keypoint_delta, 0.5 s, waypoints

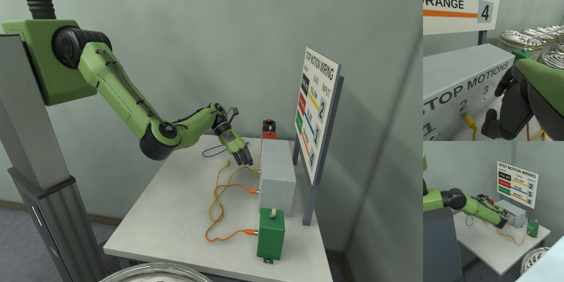R 123 446 706, 45 89 -3, 23 -15 -96, 14, tips 18 26 106, 17 68 107, 7 44 74, -10 40 66. Base. Camera 1406, -1 45 89, 100 2 0

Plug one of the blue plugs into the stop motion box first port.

R500500500499501504501499496t500500500i500500500m500500500r500500500 B500500639
